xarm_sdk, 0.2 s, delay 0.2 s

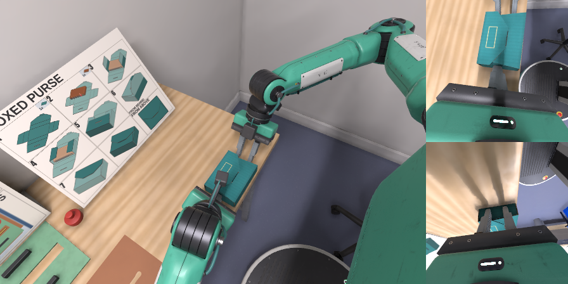R 423 -211 30, 1 47 -88, -100 2 0, 27. L 426 -59 32, 20 -59 -79, -97 2 -26, 0. Base. Camera 275 134 645, 34 -46 -82, -85 -52 -6
right.set_servo_cartesian([423.2, -211.1, 30.4, -180.0, 27.9, -91.3])
right.set_gripper_position(210)
left.set_servo_cartesian([426.0, -58.8, 31.9, -161.7, -34.2, -101.7])
left.set_gripper_position(0)
base.move(0.0, 0.0, 0.0)

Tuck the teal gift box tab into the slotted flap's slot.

right.set_servo_cartesian([423.8, -210.6, 30.4, -180.0, 27.9, -91.3])
left.set_servo_cartesian([426.0, -58.9, 31.9, -161.7, -34.2, -101.7])
left.set_gripper_position(10)
base.move(-0.1, 0.2, 0.0)
